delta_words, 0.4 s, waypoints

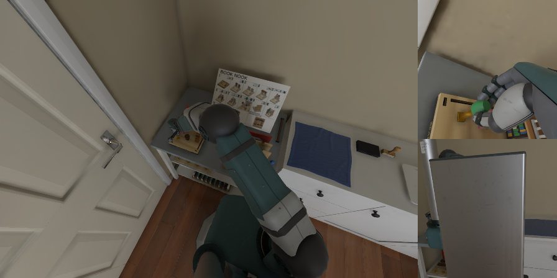R -189 796 512, 2 100 4, -61 -2 79, 16, tips 15 31 124, 24 63 125, 6 61 125. Base. Head 24 60. Camera 1654, 0 86 50, 100 0 0

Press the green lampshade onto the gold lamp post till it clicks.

R right 2 down 10 near 2 tipnear 1 close 14t501517494i499492498m500493497 B501500500 E500500
